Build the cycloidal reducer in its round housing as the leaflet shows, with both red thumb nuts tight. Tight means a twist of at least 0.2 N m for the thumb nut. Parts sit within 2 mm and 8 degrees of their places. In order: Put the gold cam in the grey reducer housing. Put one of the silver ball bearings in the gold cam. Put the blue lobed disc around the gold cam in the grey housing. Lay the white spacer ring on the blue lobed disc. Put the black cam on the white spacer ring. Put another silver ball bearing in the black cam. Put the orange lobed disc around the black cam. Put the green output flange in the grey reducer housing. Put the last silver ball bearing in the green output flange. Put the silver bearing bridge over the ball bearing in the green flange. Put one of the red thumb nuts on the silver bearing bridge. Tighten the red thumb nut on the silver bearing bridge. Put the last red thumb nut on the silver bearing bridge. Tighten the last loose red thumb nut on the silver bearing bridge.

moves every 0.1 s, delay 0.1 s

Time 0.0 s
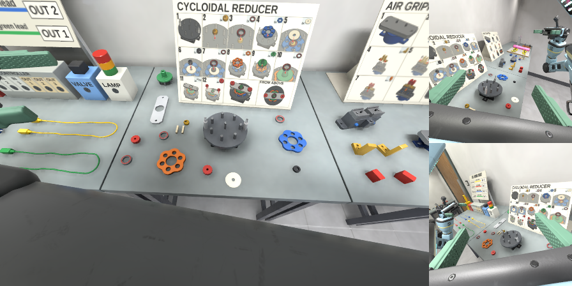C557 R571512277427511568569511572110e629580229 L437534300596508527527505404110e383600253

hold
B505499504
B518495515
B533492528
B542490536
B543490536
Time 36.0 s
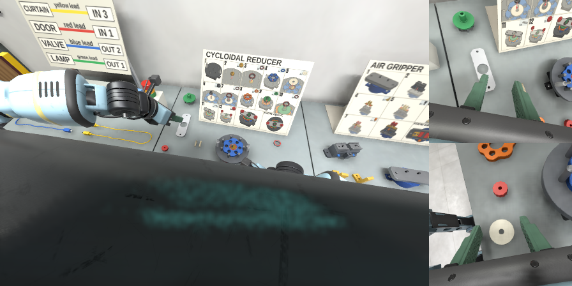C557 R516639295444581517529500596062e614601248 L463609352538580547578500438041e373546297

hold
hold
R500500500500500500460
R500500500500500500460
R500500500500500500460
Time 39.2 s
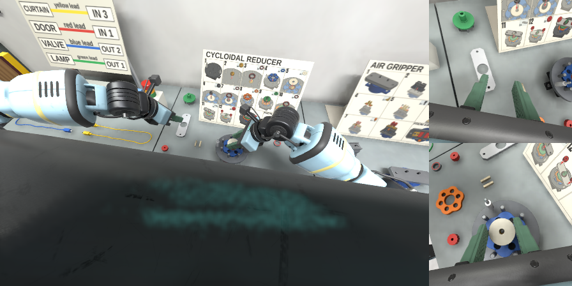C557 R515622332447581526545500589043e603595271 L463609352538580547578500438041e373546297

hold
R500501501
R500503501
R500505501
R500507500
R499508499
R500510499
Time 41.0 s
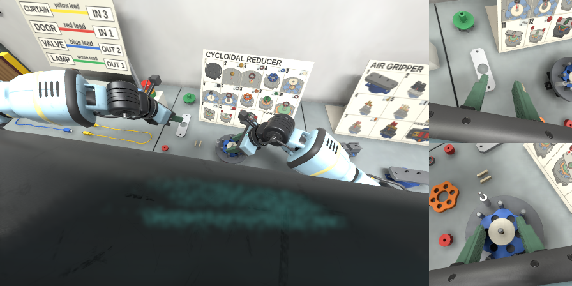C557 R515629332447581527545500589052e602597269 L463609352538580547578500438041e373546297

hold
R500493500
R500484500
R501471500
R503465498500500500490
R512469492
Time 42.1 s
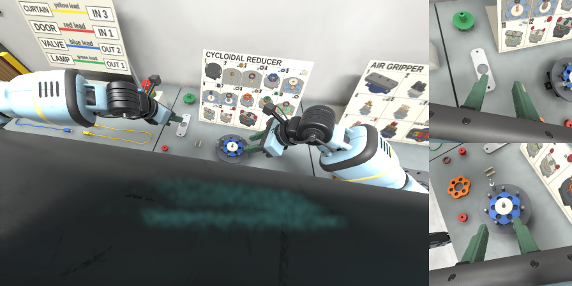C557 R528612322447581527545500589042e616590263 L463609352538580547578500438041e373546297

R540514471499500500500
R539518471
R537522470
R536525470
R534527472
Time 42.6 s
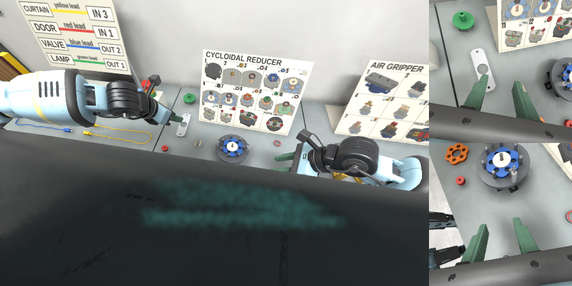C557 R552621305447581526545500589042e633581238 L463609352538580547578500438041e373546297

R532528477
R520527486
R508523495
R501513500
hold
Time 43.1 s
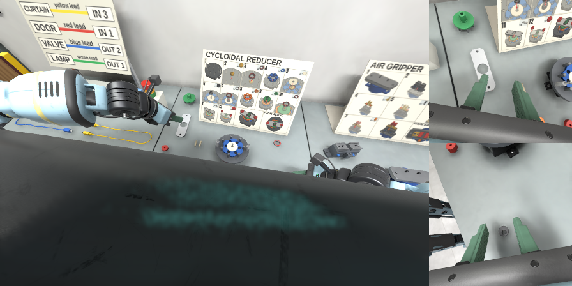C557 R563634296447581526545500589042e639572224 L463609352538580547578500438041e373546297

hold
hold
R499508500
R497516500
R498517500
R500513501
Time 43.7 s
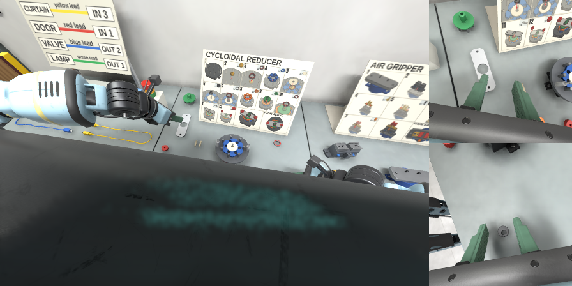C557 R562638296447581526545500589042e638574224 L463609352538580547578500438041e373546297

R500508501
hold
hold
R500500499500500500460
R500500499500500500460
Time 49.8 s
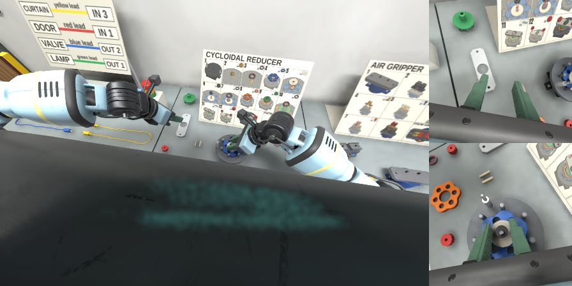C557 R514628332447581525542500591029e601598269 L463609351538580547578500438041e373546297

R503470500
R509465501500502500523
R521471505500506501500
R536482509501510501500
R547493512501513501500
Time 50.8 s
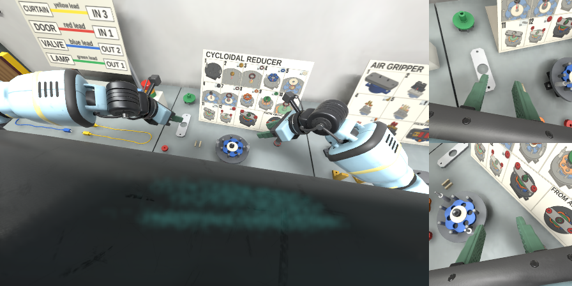C557 R548616340456579543569500572052e618590260 L463609351538580547578500438041e373546297

R546531511501515501500
R541530510501514501500
R525528506501509500500
R510524503
R502515501
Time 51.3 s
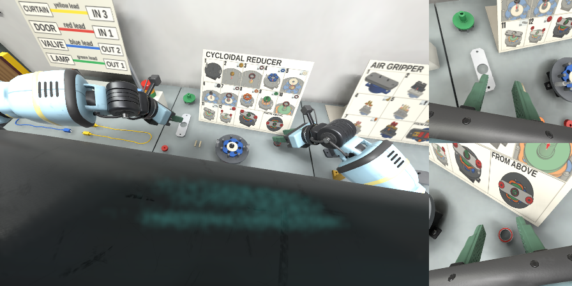C557 R567632345465578552583500555052e622592249 L463609351538580547578500438041e373546297

hold
hold
hold
hold
R499508498
R499515497
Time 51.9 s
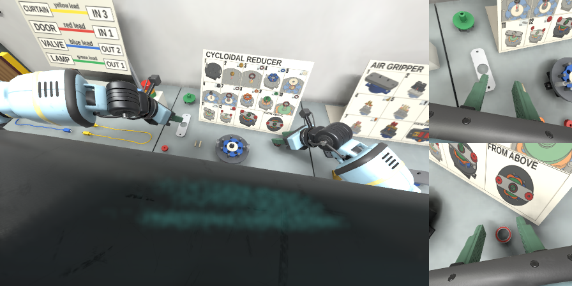C557 R567635345465578553583500555052e622593248 L463609351538580547578500438041e373546297

R500517497
R501514498
R500509499
hold
hold
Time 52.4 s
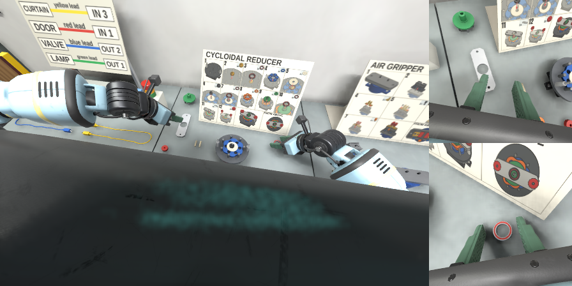C557 R567642344465578552583500555052e621595247 L463609351538580547578500438041e373546297

R500500500500500500460
R500500500500500500460
R500500500500500500460
R500500500500500500464
hold
hold
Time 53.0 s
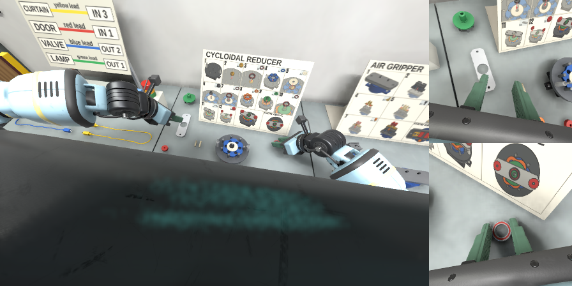C557 R567642344465578552583500555031e621595247 L463609351538580547578500438041e373546297

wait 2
R500492500
R500482500
R498471499
R494465497
R483464496
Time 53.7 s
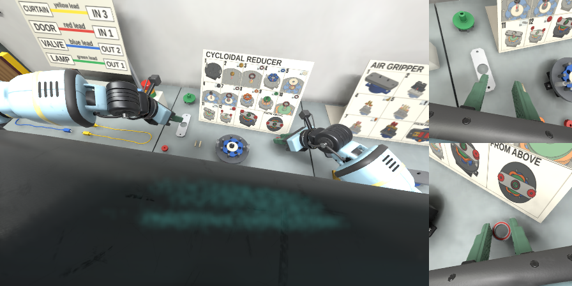C557 R566633344465578553583500555031e622593247 L463609351538580547578500438041e373546297

R472467494
R463470492
R458473490
R455477490
R454482490
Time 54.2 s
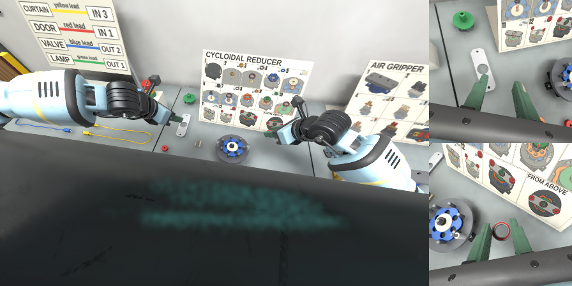C557 R549616339465578553583500555031e619593254 L463609351538580547578500438041e373546297

R452489490
R450495490
R450500490
R453505491
R466512493
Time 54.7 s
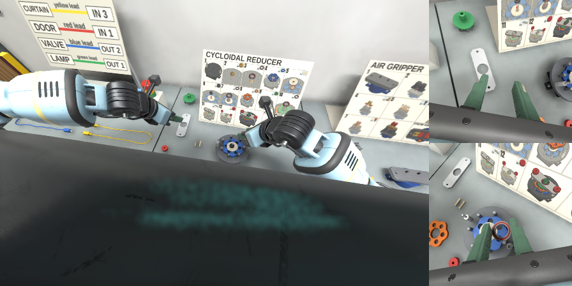C557 R526612335465578553583500555031e603600265 L463609351538580547578500438041e373546297

R480517495
R492519497
R498517499
R501511500
R501506500
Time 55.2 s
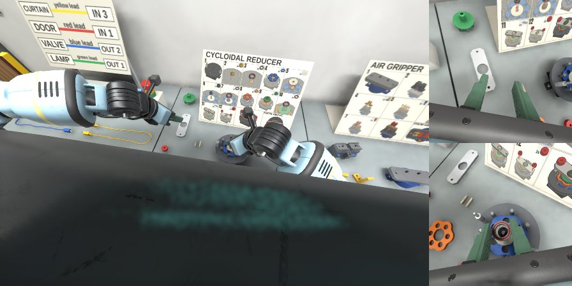C557 R515620332465578553583500555031e596604265 L463609351538580547578500438041e373546297

hold
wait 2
R499500500
R498501500
R498504500
R499506499
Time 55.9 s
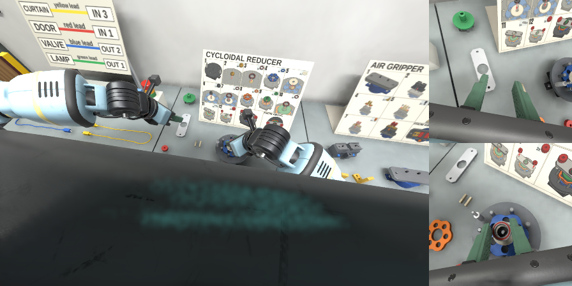C557 R515622332465578553583500555031e596605264 L463609351538580547578500438041e373546297

R499507499
R499508500
R500506501
R500503501
R500502500
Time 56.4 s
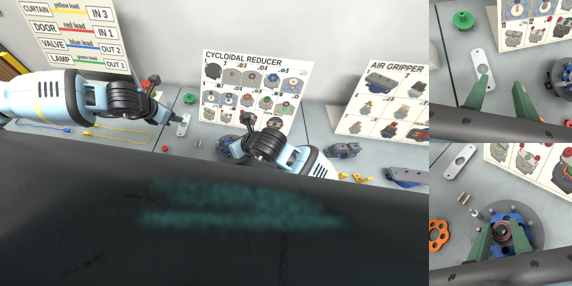C557 R515625332465578553583500555031e595606263 L463609351538580547578500438041e373546297

R499502499
hold
R500502498
R501503498
R502504499
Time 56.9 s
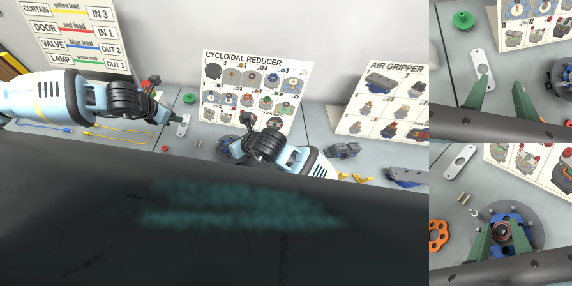C557 R515626332465577553583500555030e595606263 L463609351538580547578500438041e373546297

R501506500
R501508500 L500500500
R499504500
hold
R500501500
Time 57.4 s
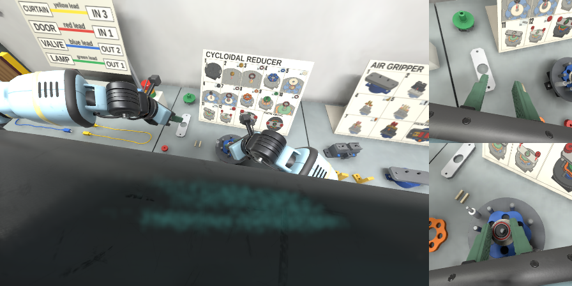C557 R515627332465578553583500555031e596606262 L463609351538580547578500438041e373546297

hold
R500501500500500500514
R500501500500500500509
hold
hold
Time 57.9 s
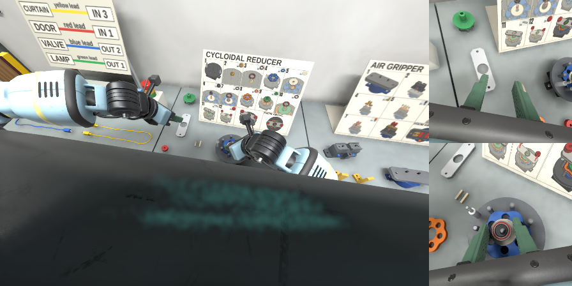C557 R515628332465578553583500555040e596606262 L463609351538580547578500438041e373546297

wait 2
R499493500 L502503495498501502540
R500485500 L504508487496502504540
R504475500500501500500 L507515477493504506540
R510472500500502500500 L509521467490505508540e512500512
R525477501499503500500 L510523462489506510528e516501516
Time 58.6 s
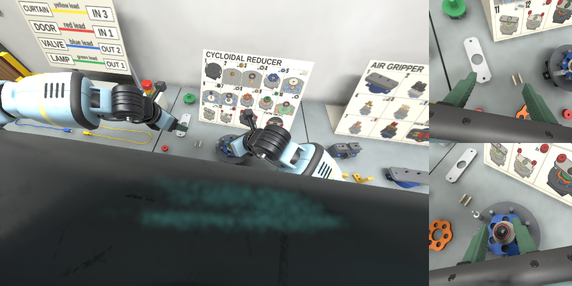C557 R516620332466578553584500554040e596605264 L466614344534585539576500434083e375546299

R541486502499505500500 L512522460489506511500e520503519
R550493501499506499500 L512524459489506511500e523506520
R551493500500506499500 L511521461489506511500
R551495500499506500500 L509522461489506512500
R551497500499507500500 L508524463490506511500
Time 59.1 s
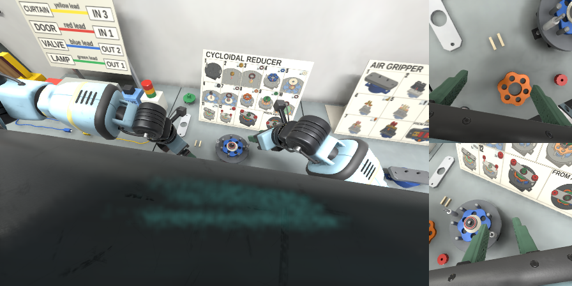C557 R539614333472578555589500546040e609599259 L471626323519597518568500426104e386548309

R551496501499507500500 L507524473493505508500
R551495501499506499500 L504522485496503504500
R549494501499506499500e527477480 L502513493498501502500e509505504
R545494501499506500500
R535494501500505500500
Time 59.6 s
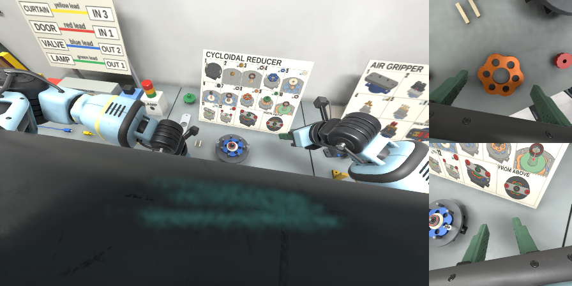C557 R566611333479580557594500535040e625589247 L474636313509599508563500422104e396554315

R522497501
R510499501500501500500
R503500500
hold
hold
L500508500
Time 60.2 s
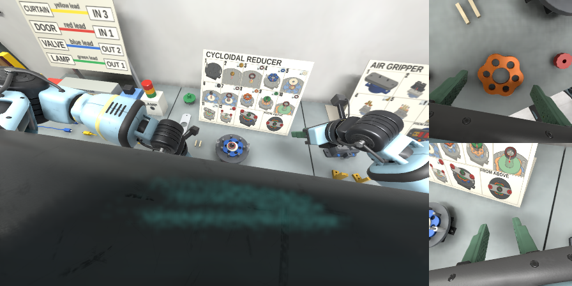C557 R574610333481579557595500532040e630584242 L474636313509599508563500423104e397554315

L500515500
L500517500
L500514500
L500509499
hold
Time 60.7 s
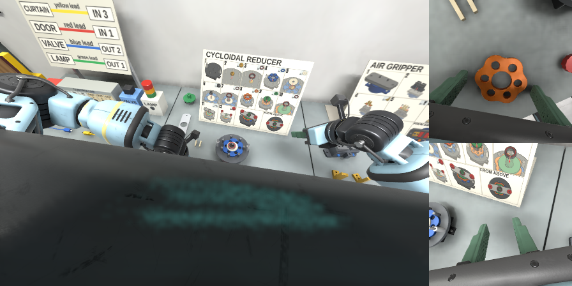C557 R574610333481580557595500532040e630584242 L474642313509599508563500423104e398558315

hold
L500500500500501500460
L500500500500501500460
L499500500500500500460
L499500500500500500460
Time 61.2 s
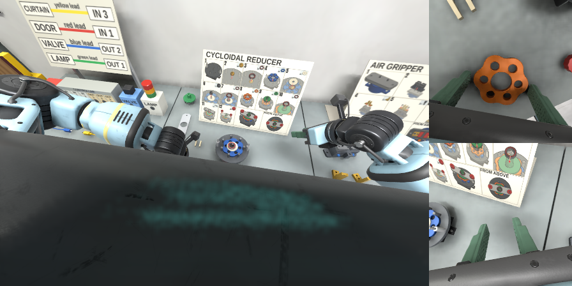C557 R574610333481580557595500532040e630584242 L474643313509599508563500422087e398558315

L500500500500500500490
L500500500500500500490
L500500500500500500490
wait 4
L500492500
L501482500
L503469502e498480503
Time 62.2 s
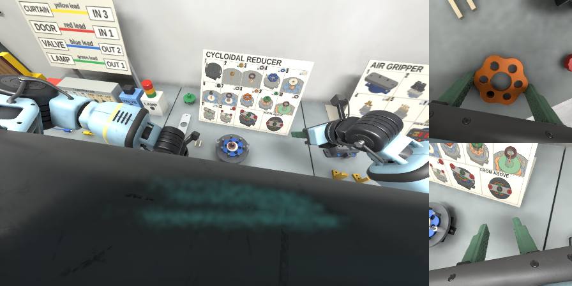C557 R574610333481580557595500532040e630584242 L474643313509599508563500422085e397558315

L507461504500502500500e502475505
L518461508500506500500e511476509
L529465513500509500500e523479513
L536467517500511500500
L539469519500512500500
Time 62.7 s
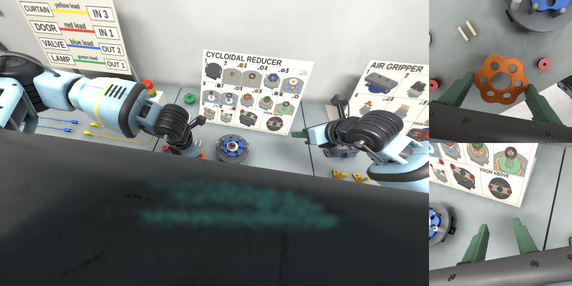C557 R574610334481580557595500532040e630584243 L481624316510599507556500417085e402547319

L542477519500512500500
L546486520500512500500
L548495520500512500500
L546503519500511499500
L535511514501508499500
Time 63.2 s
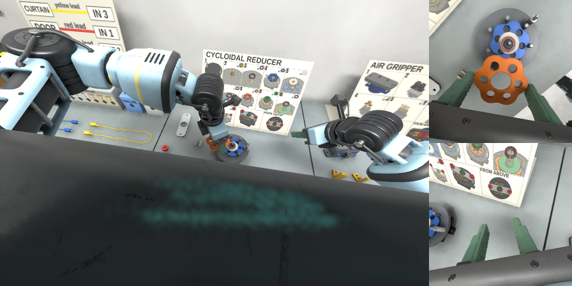C557 R574610334481580557595500532040e630584242 L504613327511599504537500407085e423542326

L522517509501505499500
L510519504e512508501
L503519501500501500500
L500512500
L499506499
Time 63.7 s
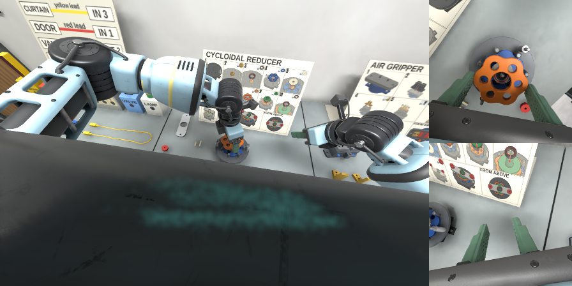C557 R574610333481580557595500532040e630584242 L515621331512599504528500404085e434547326

hold
L500501499
hold
L500500500
hold
L500501501
L501503501
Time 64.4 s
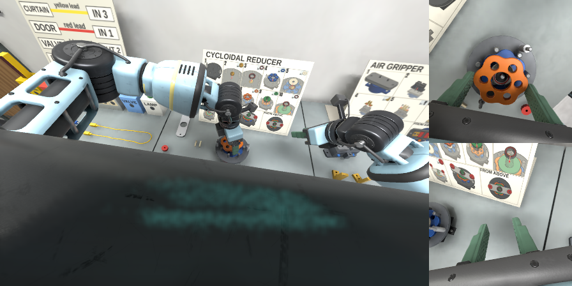C557 R574610333481580557595500532040e630584242 L515623331512599504528500404085e434548326

L501506500
L501507500
L501506501500499500500
L500503501
L499501500
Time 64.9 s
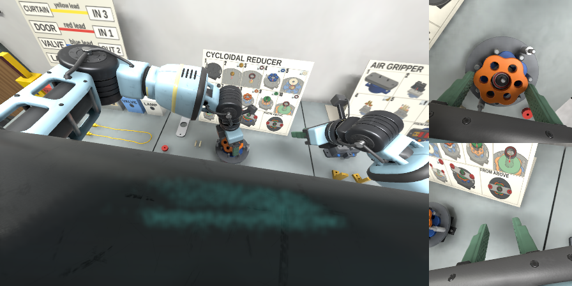C557 R574610333481580557595500532040e630584242 L516626331511599504529500404085e435549326

L499501499
hold
L500501499500501500500
hold
L501501500
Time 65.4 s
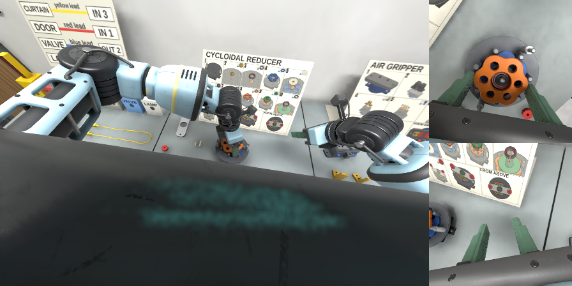C557 R574610333481580557595500532040e630584242 L515627331512599504528500404085e435550326

L501501500
L501501500500499500500
L500501501
L499501501
hold
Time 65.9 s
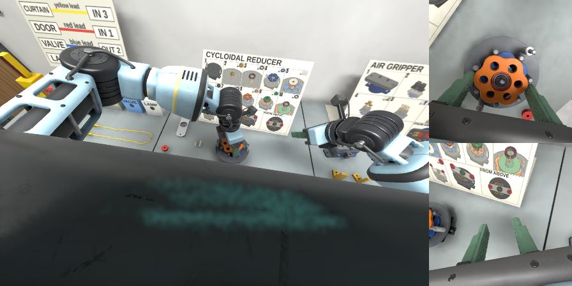C557 R574610333481580557595500532040e630584242 L516627331511599504529500404085e435550326

L499501500500501500500
L499501499
hold
L501501501
L501502502
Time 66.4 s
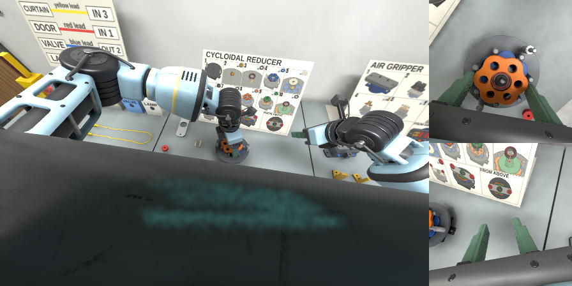C557 R574610333481580557595500532040e630584242 L515628331512599504528500404085e435550326

L501503501
L500503500
L500503500
hold
hold
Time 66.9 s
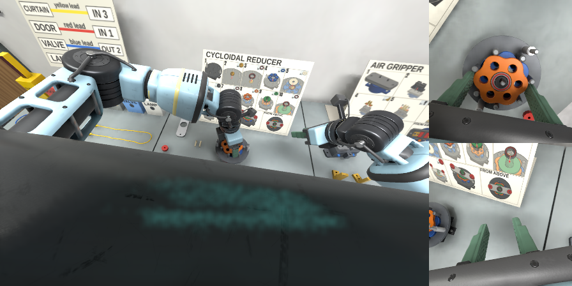C557 R574610333481580557595500532040e630584242 L516629331512599504528500404085e436551326

L500500500500500500514
L500500500500500500510
hold
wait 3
R495501500502495501500 L500492500
R490502499505489502500 L500483500
